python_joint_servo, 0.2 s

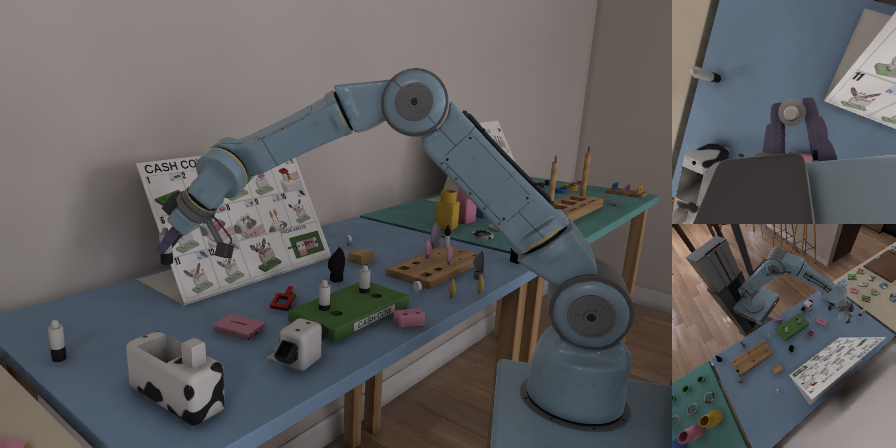R joints 1 39 12 78 -24 27 6, 771 69 147, 64 7 -76, 10 -99 0, 19. Torso joints 405. Base. Camera 191 893 461, 29 -92 -27, -95 -31 2
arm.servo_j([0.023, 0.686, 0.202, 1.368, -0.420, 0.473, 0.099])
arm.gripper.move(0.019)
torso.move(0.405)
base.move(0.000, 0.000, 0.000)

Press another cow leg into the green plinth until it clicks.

arm.servo_j([0.054, 0.547, 0.197, 1.628, -0.386, 0.335, 0.149])
arm.gripper.move(0.010)
